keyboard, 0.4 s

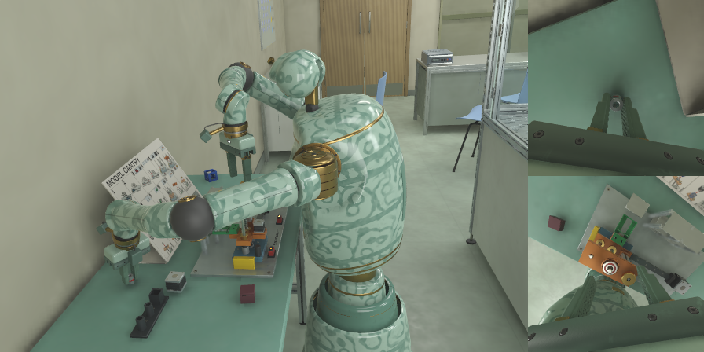R -101 451 1134, 0 100 1, -58 -1 82, 64. L -425 686 1027, -16 98 14, 66 0 75, 18. Base. Camera 704, -3 37 93, 100 8 0

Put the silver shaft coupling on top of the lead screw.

R> a24 r1 w81 e12 L> d51 r53 w12 e15 x8
